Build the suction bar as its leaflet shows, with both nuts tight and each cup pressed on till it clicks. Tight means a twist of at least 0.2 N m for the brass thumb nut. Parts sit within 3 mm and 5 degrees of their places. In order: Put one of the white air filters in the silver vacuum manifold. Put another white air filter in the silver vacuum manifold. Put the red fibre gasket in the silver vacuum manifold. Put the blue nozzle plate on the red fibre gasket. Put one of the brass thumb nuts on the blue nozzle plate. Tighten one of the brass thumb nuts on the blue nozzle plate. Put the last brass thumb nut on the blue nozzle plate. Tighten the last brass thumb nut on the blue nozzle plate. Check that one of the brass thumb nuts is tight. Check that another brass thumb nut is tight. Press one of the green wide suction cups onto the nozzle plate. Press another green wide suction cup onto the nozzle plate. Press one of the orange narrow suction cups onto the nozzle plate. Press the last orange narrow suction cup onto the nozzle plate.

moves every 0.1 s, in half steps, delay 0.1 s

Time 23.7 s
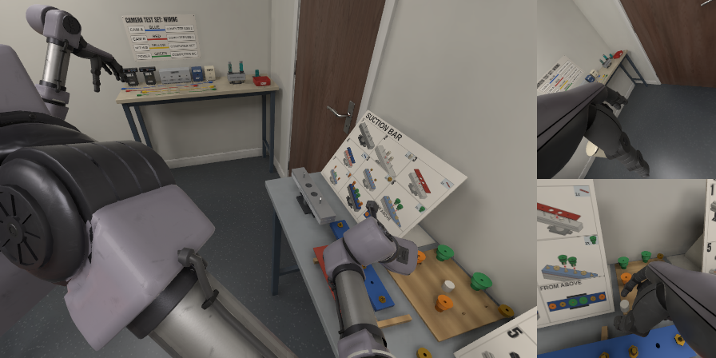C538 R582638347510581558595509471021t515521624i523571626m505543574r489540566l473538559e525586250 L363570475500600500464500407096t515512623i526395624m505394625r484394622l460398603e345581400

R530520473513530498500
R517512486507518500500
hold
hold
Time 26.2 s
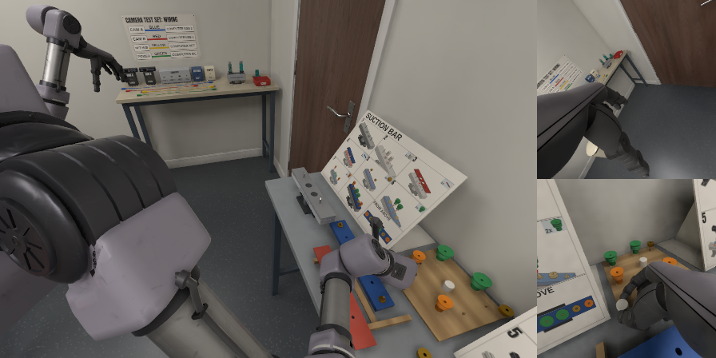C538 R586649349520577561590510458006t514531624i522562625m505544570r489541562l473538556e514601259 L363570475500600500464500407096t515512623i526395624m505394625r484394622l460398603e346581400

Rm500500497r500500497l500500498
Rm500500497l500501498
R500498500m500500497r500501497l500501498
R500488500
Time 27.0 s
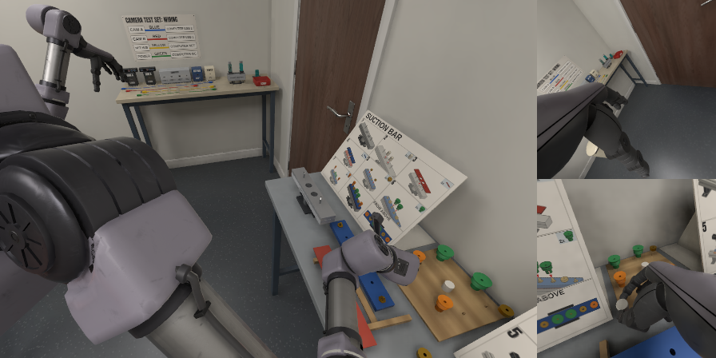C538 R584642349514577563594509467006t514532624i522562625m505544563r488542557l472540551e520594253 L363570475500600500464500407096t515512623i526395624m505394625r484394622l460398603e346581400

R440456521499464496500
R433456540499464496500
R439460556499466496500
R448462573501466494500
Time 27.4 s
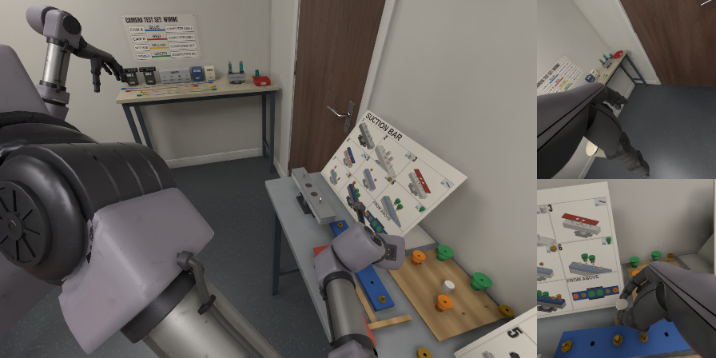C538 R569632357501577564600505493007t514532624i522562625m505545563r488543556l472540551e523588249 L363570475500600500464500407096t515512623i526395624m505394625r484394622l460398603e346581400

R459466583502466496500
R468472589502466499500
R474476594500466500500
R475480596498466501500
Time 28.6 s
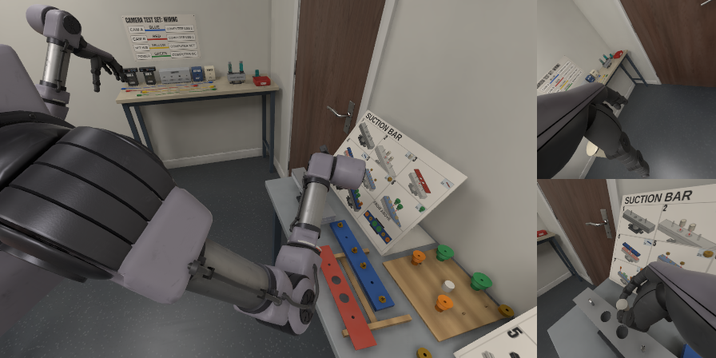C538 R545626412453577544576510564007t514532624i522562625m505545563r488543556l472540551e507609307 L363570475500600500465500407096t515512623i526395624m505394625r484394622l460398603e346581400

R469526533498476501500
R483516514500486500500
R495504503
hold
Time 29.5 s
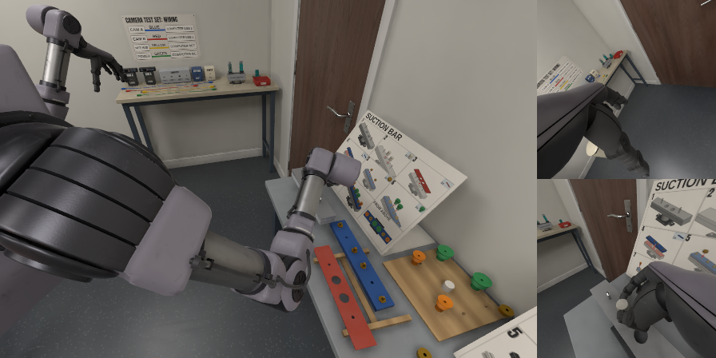C538 R540631417448577537568511573007t515531624i522562625m505545563r488543556l472540551e505609312 L363570475500600500464500407096t515512623i526395624m505394625r484394622l460398603e346581400

R496508501
R498508501
R500508500
R500508500
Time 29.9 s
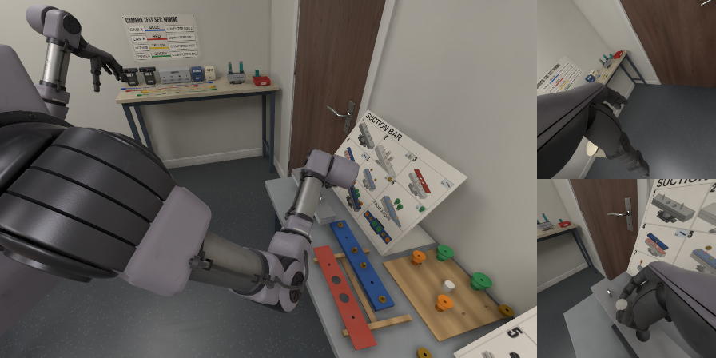C538 R539632417448577537568511573007t515531624i522562625m505545563r488543556l472540551e504610312 L363570475500600500464500407096t515512623i526395624m505394625r484394622l460398603e346581400

R500508500
R500508500
R500510500
R500510500
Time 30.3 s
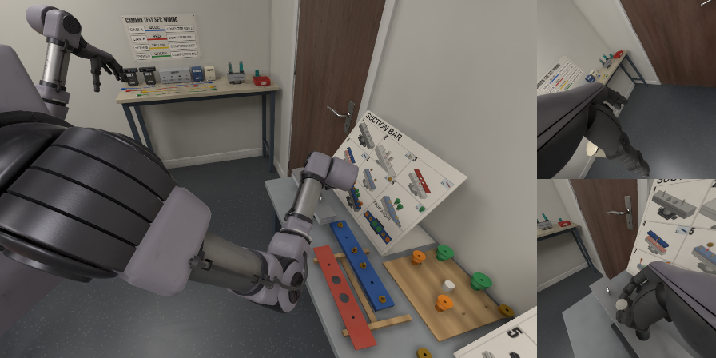C538 R539634417448577537568511573007t515531624i522562625m505545563r488543556l472540551e504610312 L363570475500600500464500407096t515512623i526395624m505394625r484394622l460398603e346581400

R500510500
R500506500
hold
R500500500
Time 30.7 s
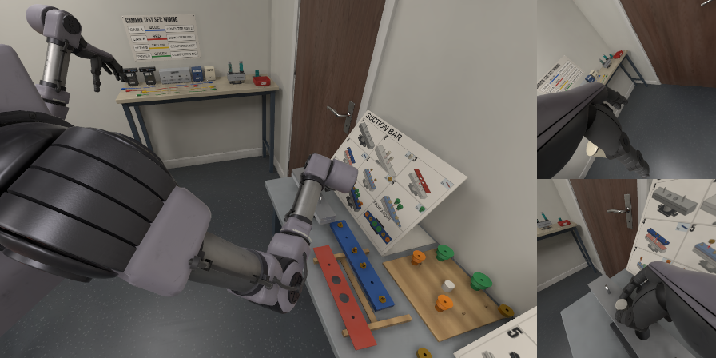C538 R539636417448576538568511573008t516531624i522562625m505545563r488543556l472540551e504610312 L363570475500600500464500407096t515512623i526395624m505394625r484394622l460398603e346581400

Rt501514496i499487495
hold
hold
hold
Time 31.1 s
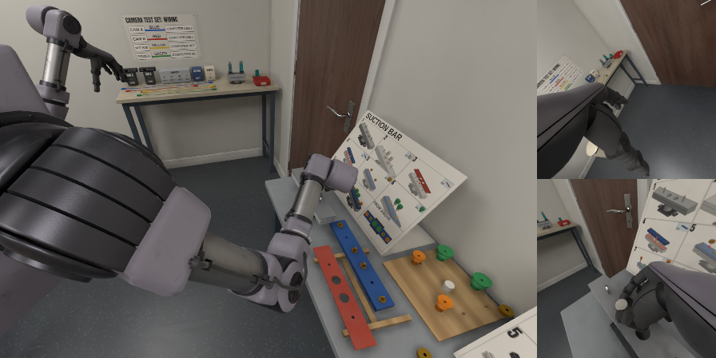C538 R539635417448577537568511573007t516531624i522562625m505545563r488543556l472540551e504610312 L363570475500600500464500407096t515512623i526395624m505394625r484394622l460398603e346581400

hold
R499500498t500508498i499493498
Rt500501500i500499500
Rt500499500i500501500
hold
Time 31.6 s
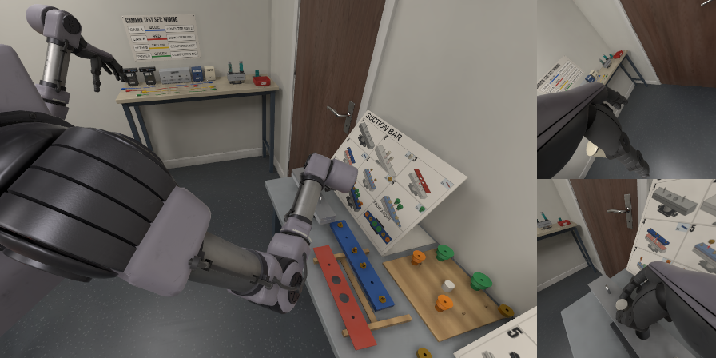C538 R539635417448577537568511573009t515530624i522563626m505545563r488543556l472540551e504610312 L363570475500600500464500407096t515512623i526395624m505394625r484394622l460398603e346581400

Rt500499500
Rt500499500i500501500
Rt500495500i500504500
Rt500491500i501509500m500499505r500498504l500498504
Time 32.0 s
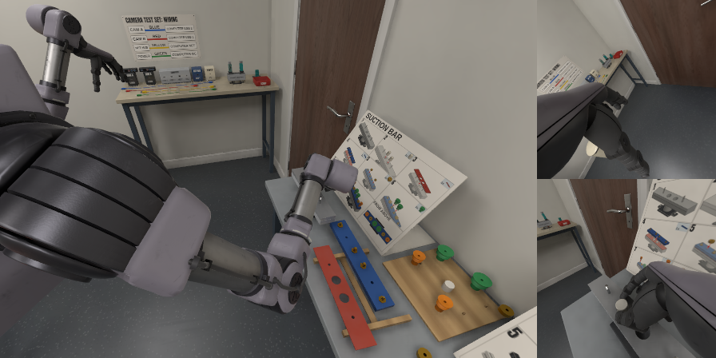C538 R539635417448577537568511573011t516529624i522564625m505545563r488543556l472540551e504610312 L363570475500600500464500407096t515512623i526395624m505394625r484394622l460398603e346581400

Ri501506500m500498507r500497506l501497505
Rt499496500m500498507r500498507l501498506
Rm500500506r500500506l500499505
Rm500501504r500500504
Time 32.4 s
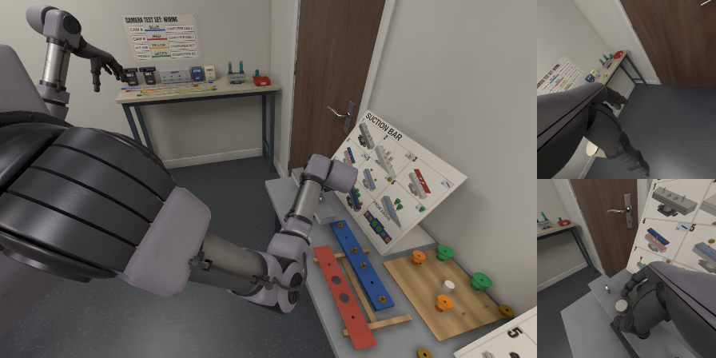C538 R539636417448577537568511573021t515521624i523571625m505542570r489540563l473538557e504610312 L363570475500600500464500407096t515512623i526395624m505394625r484394622l460398603e346581400

R502494499t500501500m500501503
R508482494
R516470484497506499500
R524462472496520493500
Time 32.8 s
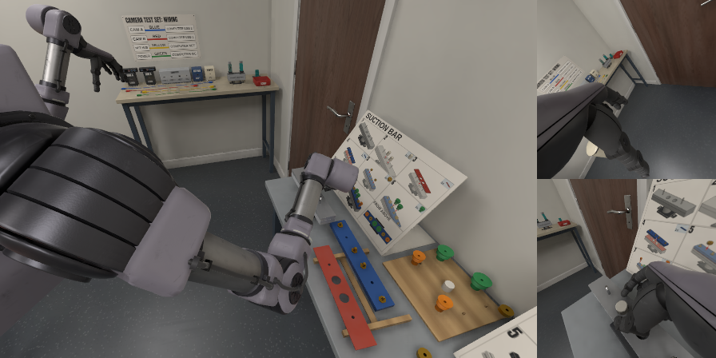C538 R540633416448577538568511572021t515521624i523571625m505543574r489540566l473537559e506609311 L363570475500600500464500407096t515512623i526395624m505394625r484394622l460398603e345581400

R528464455493528490500
R534468436492530488500
R543472423491530487500
R545476419489530488500
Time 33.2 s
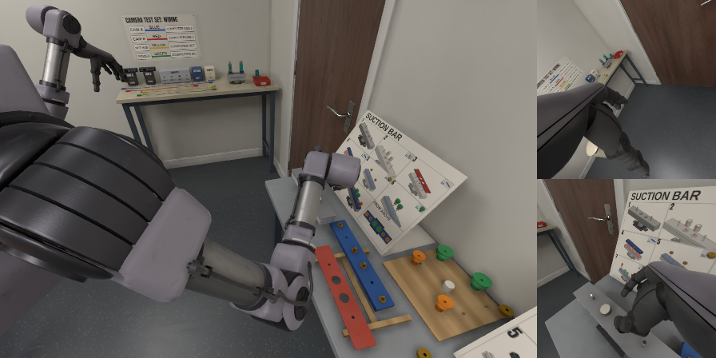C538 R548625405463582543582508556021t515521624i523571625m505543574r489540566l473537559e508611300 L363570475500600500464500407096t515512623i526395624m505394625r484394622l460398603e345581400

R546482414489532488500
R545488412489530488500
R545494412488528489500
R545498412486530490500
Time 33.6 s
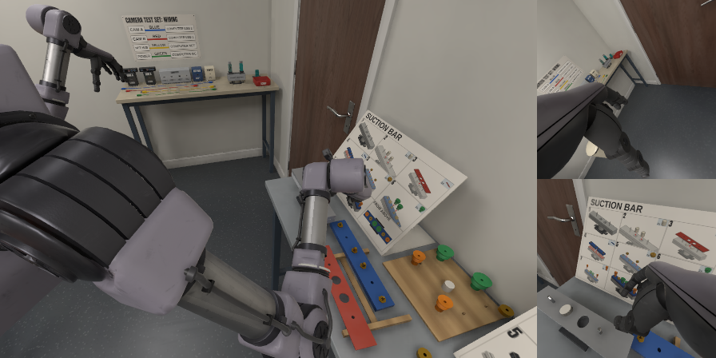C538 R559622386481588543594503535021t515521624i523571625m505543574r489540566l473537559e515607282 L363570475500600500464500407096t515512623i526395624m505394625r484394622l460398603e345581400

R546504414487530492500
R547508416487530492500
R551514415487532494500
R554518418486532497500
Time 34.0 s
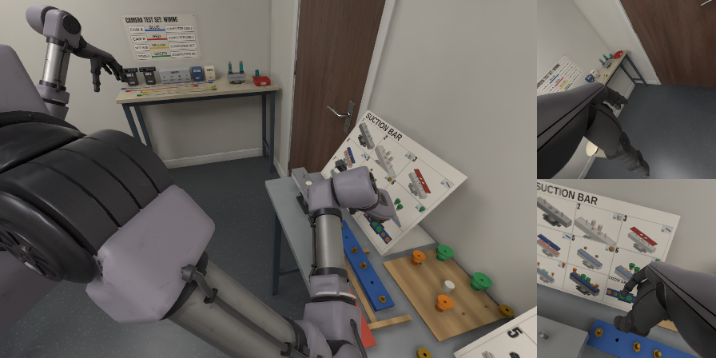C538 R570623366496593537599499512021t515521624i523571625m505543574r489540566l473537559e523597267 L363570475500600500464500407096t515512623i526395624m505394625r484394622l460398603e345581400

R555522424487532499500
R562526427488534501500
R570528432491534504500
R574528438493532504500
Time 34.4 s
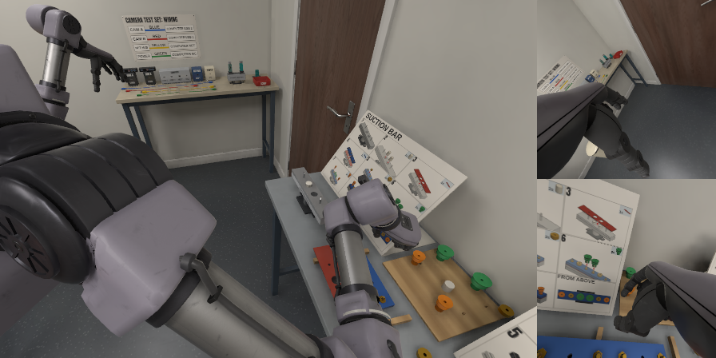C538 R583628350505596529599499487021t515521624i523571625m505543574r489540566l473537559e530587260 L363570475500600500464500407096t515512623i526395624m505394625r484394622l460398603e345581400

R580526444493528504500
R583526447495522503500
R584524449499516503500
R578520450
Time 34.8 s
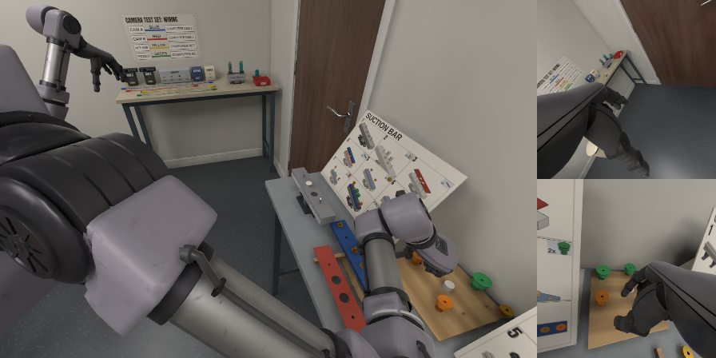C538 R601634338506597524595502468021t515521624i523571625m505543574r489540566l473537559e533583261 L363570475500600500464500407096t515512623i526395624m505394625r484394622l460398603e345581400

R571518455
R555514463
R537510476502500499500
R517504489
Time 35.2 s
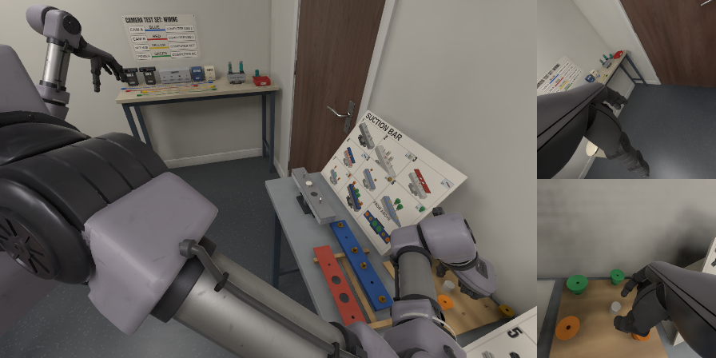C538 R615638329506597525594503467021t515521624i523571625m505543574r489540566l473537559e535580262 L363570475500600500464500407096t515512623i526395624m505394625r484394622l460398603e345581400

hold
hold
hold
hold
R501516504
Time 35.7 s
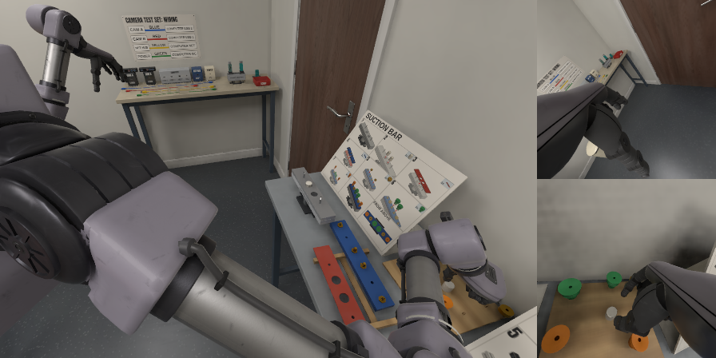C538 R616638328506597525594503467021t515521624i523571625m505543574r489540566l473537559e535580262 L363570475500600500464500407096t515512623i526395624m505394625r484394622l460398603e346581400

R501530509500498500500
R499536510
R502536506
R502530506
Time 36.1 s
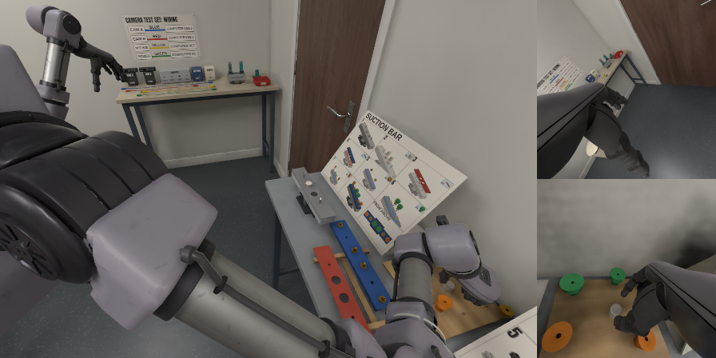C538 R616644329506597525595503467021t515521624i523571625m505543574r489540566l473537559e532588267 L363570475500600500464500407096t515512623i526395624m505394625r484394622l460398603e346581400

R501524504
R499514503
hold
hold
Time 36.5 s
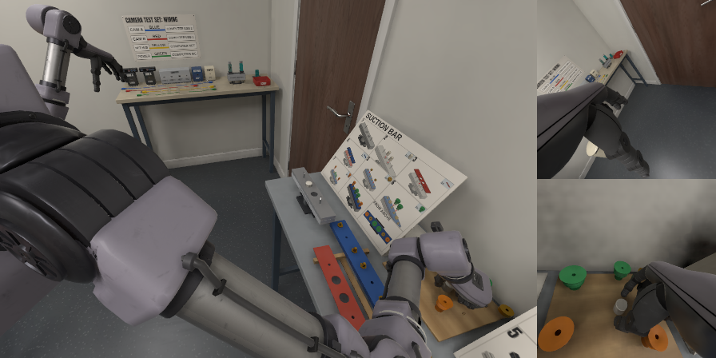C538 R616649330506597525594503467021t515521624i523571625m505543574r489540566l473537559e530591269 L363570475500600500464500407096t515512623i526395624m505394625r484394622l460398603e346581400

Rt500502500i500499500
Rt500505500i499495500
Rt500508500i499492500
Rt500510500i499490500
Rt500503500i500497500
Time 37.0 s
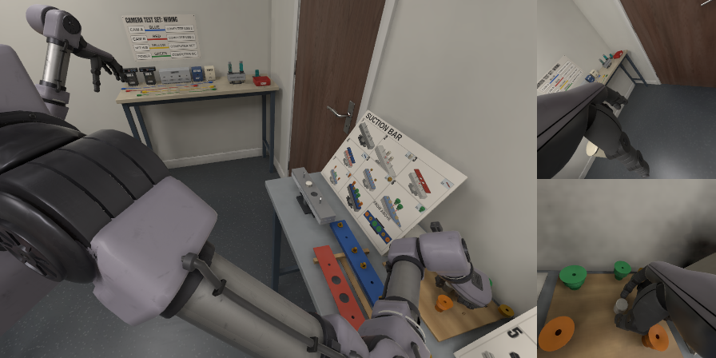C538 R616649330506597525594503467012t515528624i522565626m505543574r489540566l473537559e530591269 L363570475500600500464500407096t515512623i526395624m505394625r484394622l460398603e346581400

Rt501505498i500495498m500500499r500500499
Rt501510497i499490496m500500497r500500497l500500498
Rt502513496i499487495
Ri499488496m500500497r500500497l500500497
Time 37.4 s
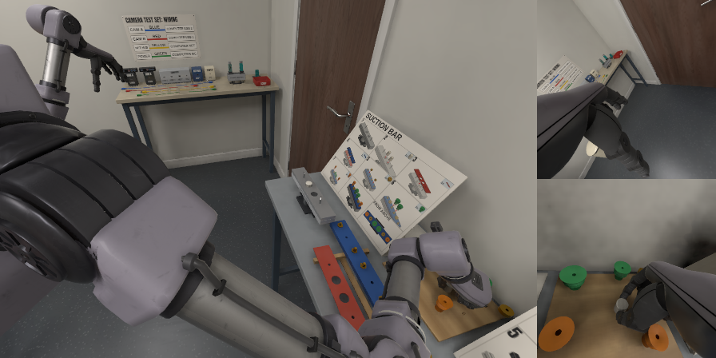C538 R616649330506597525594503467007t514530624i522562625m505543572r489540564l473537558e530591269 L363570475500600500464500407096t515512623i526395624m505394625r484394622l460398603e346581400

Rt502513496m500500497r500500497
Rm500500497l500500498
Rt503512497m500500497r500500497l500500498
Rm500500497l500500498
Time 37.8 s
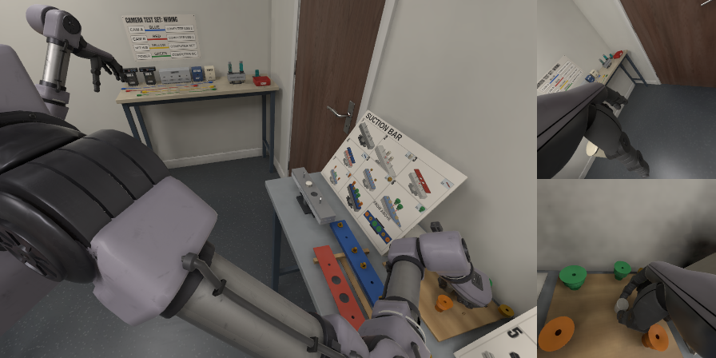C538 R616649330506597525594503467006t513532623i522562625m505544568r489540560l473537555e530591269 L363570475500600500464500407096t515512623i526395624m505394625r484394622l460398603e346581400

R500498500m500500497r500501497l500501498
R500488500
R498476501m500501498l500501498
R487468506497500499500m500501498r500501499
